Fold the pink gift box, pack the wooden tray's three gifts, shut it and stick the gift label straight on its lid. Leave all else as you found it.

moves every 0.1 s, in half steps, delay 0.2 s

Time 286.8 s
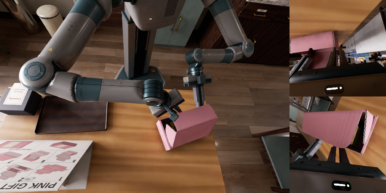C564 R555647301561579504428557461012e430595307 L587651308522548415597501525012e650627396

hold
R483478508497494500540e483482503
R466456514494486500500
R455440520492476500500
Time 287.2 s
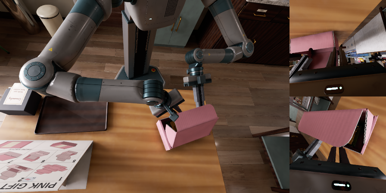C564 R555647301561579504428557461012e430595307 L587651308522548415597501525012e650627396

R455438520489470503500
R460442520487464504500
R463444517487460504500
R470448516487458504500
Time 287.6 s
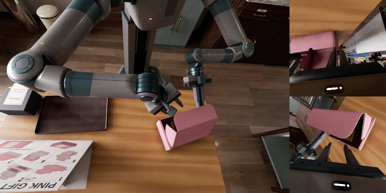C564 R549639303560580507433555451052e424590308 L587651308522548415597501525011e650627396

R477446511486456506500
R487444507484456504500
R497442503484456504500
R504440496484458504500
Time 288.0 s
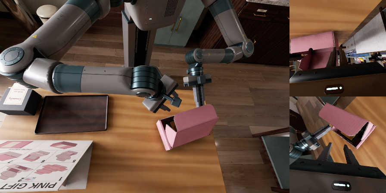C564 R543630306555582514445549432052e423584308 L587651308522548415597501525011e650627396

R510440490484458504500
R511446486484458504500e549468479
R513456482486458506500
R517468477484458504500
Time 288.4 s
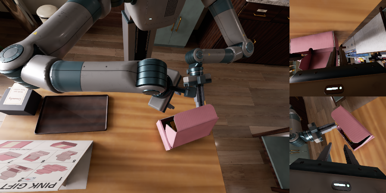C564 R543620305549585520464540416052e428580305 L587651308522548415597501525012e650627396

R521480476484458504500
R528486469484458504500
R535488462484458504500
R541492456484458504500
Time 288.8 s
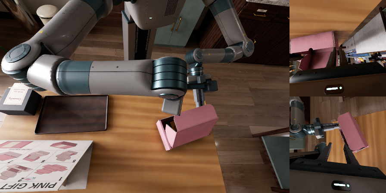C564 R546614302541588523486532406052e437575302 L587651308522548415597501525012e650626396

R544496456484458504500
R545504455484462504500
R547514453484464504500
R548530452486466503500
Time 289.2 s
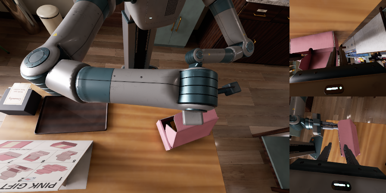C564 R552612294533591525509523403052e450573299 L587651308522548415597501525012e650626396

R547542453486470503500
R533538467490480501500
R517522483
R506506494497496500500
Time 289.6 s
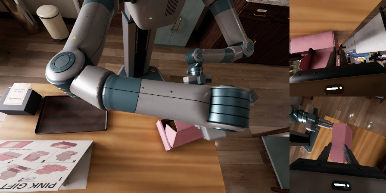C564 R560616286526593524529516406052e464573297 L587651308522548415597501525012e650626396

hold
hold
hold
R500502500
